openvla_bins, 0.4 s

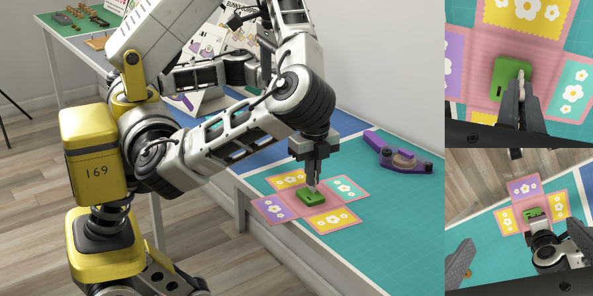R 113 -131 1063, 5 88 47, -32 -43 84, 110. L 215 75 1253, 5 88 47, 92 -23 32, 4. Base. Camera 713, -5 -88 -47

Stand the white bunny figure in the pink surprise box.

128 128 128 128 128 128 255 128 131 130 128 128 128 10 128 128 128
